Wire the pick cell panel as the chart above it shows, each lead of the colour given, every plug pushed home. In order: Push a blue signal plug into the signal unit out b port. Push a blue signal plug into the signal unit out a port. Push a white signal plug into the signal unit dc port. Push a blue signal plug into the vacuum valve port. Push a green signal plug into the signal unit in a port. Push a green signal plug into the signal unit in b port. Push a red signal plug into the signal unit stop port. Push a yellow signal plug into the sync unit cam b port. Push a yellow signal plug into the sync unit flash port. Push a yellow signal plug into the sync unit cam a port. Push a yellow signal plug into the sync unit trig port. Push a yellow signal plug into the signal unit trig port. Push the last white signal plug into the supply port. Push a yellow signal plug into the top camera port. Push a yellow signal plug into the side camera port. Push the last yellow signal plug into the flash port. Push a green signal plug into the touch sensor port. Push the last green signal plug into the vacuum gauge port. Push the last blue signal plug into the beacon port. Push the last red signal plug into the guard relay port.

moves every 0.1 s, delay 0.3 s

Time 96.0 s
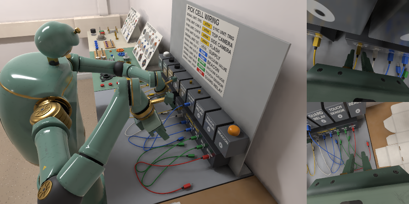C535 R509624375546586520533504406022e447608313 L524671480549587510526497403022e448634521

L486508504500503501500
hold
hold
L499500500
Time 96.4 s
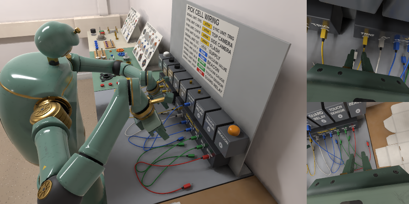C535 R509624375546586520533504406022e447608313 L515673482550586507520496402022e444637529

hold
L499500500500500500478
L496502500
L492505499
L491511499500499500500
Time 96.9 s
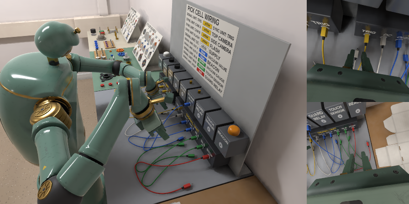C535 R509624375546586520533504406022e447608313 L514674482549587507519497402022e444638531

L493515499
L498514500
L502510501500500500526
L502505500
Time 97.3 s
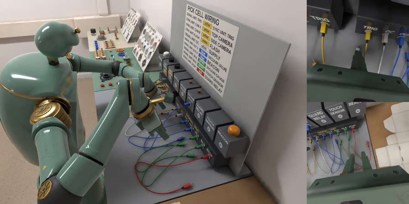C535 R509624375546586520533504406022e447608313 L511678482549587507520497402000e442640531

hold
hold
hold
L501502501
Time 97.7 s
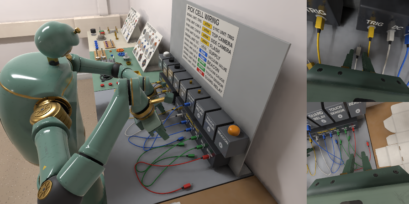C535 R509624375546586520533504406022e447608313 L512681482549587507520497402026e442642531

L503504501
L505506501
L505507501
L503505501
L501503499
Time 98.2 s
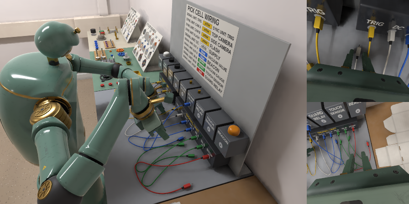C535 R509624375546586520533504406022e447608313 L513683482549587507520497402026e442643530

L500501499
hold
L499500500500500500474
hold
